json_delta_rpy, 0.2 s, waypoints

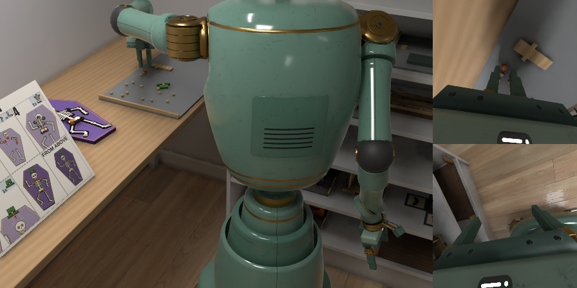R -29 -339 468, 0 -29 -96, -84 52 -16, 110. L 615 421 822, -1 0 -100, -15 -99 0, 21. Base. Camera -1147 198 1648, 83 -2 -56, -3 -100 0

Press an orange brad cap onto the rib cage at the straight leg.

{"right": {"position": {"x": 0.0, "y": -0.1, "z": -0.1}}, "left": {"position": {"x": -0.1, "y": 1.4, "z": -3.5}, "rotation": {"roll": 0.1, "pitch": -0.2, "yaw": -0.1}}, "base": {"forward": -0.2, "left": 0.0, "turn_left": 0.0}}
